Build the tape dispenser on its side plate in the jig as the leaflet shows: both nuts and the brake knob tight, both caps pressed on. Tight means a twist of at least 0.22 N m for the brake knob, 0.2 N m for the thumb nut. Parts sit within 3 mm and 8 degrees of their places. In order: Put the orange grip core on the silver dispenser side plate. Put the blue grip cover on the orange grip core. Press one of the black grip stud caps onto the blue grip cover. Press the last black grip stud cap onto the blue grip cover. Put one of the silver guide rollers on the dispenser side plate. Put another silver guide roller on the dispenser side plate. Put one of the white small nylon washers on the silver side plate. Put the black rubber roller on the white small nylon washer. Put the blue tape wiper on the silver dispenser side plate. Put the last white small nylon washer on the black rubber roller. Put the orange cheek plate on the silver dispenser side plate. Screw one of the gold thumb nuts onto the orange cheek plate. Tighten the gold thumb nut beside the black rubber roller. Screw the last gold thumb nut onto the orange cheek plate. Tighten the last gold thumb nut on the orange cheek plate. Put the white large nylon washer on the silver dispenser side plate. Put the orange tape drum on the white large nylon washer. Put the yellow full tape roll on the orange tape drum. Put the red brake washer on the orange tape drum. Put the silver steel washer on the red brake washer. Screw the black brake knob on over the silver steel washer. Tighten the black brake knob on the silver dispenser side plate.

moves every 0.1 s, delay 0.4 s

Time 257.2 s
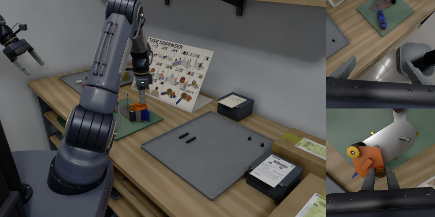C528 R476632511500600500488500599024e471528447 L363597519557582496493500400110e315532446

R500499499500528500500
R500498499500528500500
R500498499500528500500
R500498499500527500500
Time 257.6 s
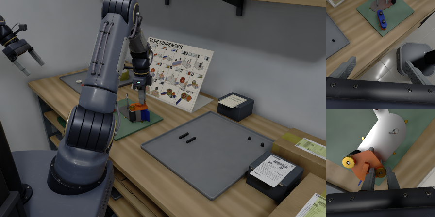C528 R476632511500600500532500595024e468528447 L363597519557582496493500400110e315532446

R500499499500528500500e488501504
R500499499500527500500
R500499499500527500500
R500499499500528500500
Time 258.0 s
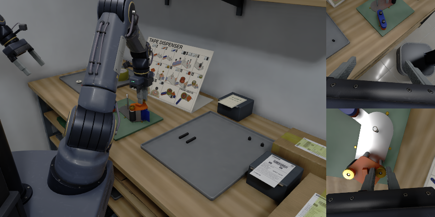C528 R477632511500600500563500577024e464528448 L363597519557582496493500400110e315532446

R501499499500528500500
R501499499500527500500
R501499499500527500500
R500499499500528500500
